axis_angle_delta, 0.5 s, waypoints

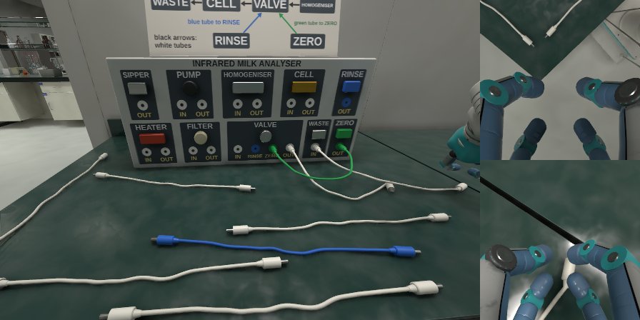R 520 -540 69, 41 -58 -71, -86 0 -50, 22, tips 0 -18 123, 18 0 123, 0 18 123, -18 0 123. L 330 299 338, 0 0 -100, 0 -100 0, 40, tips 0 27 123, 27 0 123, 0 -27 123, -27 0 123. Base. Head -5 26. Camera 169 -7 268, 90 -7 -44, -8 -100 0

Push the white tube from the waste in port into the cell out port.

right position: -0.3 -0.8 -0.5; rotation: 0.00 0.02 -1.00 3.0; gripper: 2.3; thumb: 0.0 0.1 0.0; index: 0.0 0.0 0.0; middle: 0.0 0.0 0.0; ring: -0.1 0.0 0.0
left position: 0.0 0.0 0.0; gripper: 4.1; thumb: 0.0 0.0 0.0; index: 0.0 0.0 0.0; middle: 0.0 0.0 0.0; ring: 0.0 0.0 0.0
head: -0.1 -0.1
